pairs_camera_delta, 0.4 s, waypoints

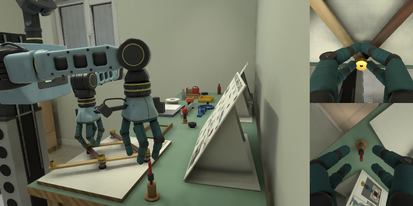R -30 114 517, 5 98 20, -53 -14 83, 35, tips 19 -26 131, 19 26 131, -19 26 131, -19 -27 131. L -223 140 792, 6 98 20, -35 21 -91, 0, tips 18 5 129, 19 -5 130, -19 -16 130, -19 16 130. Base. Camera 326, -5 -98 -20

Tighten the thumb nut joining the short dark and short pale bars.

R: position x=+0 y=+0 z=+0 grip=-1 index index_x=+0 index_y=+0 index_z=+0 middle middle_x=+0 middle_y=+0 middle_z=+0 ring ring_x=+0 ring_y=-1 ring_z=+0 | L: position x=-3 y=+1 z=-6 rotation rx=+0.5 ry=+16.4 rz=+3.6 thumb thumb_x=+0 thumb_y=-18 thumb_z=-10 index index_x=+0 index_y=+27 index_z=-18 middle middle_x=+0 middle_y=+30 middle_z=-17 ring ring_x=+0 ring_y=-30 ring_z=-17 | base forward=+0 left=+0 turn_left=+0.0
